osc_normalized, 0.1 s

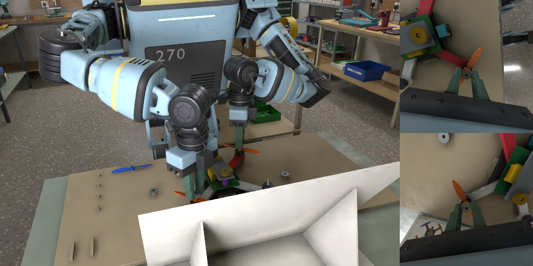R 550 -95 79, 0 0 -100, -53 85 0, 21. L 368 84 79, 0 0 -100, -89 46 0, 23. Base. Camera 1126 -220 525, -87 21 -45, 26 96 -4

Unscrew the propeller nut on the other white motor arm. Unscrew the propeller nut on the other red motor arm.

[0.004, 0.003, 0.000, -0.005, -0.007, -0.108, 0.43, 0.001, 0.003, 0.001, 0.000, -0.001, -0.107, 0.43, 0.000, 0.000, 0.000]
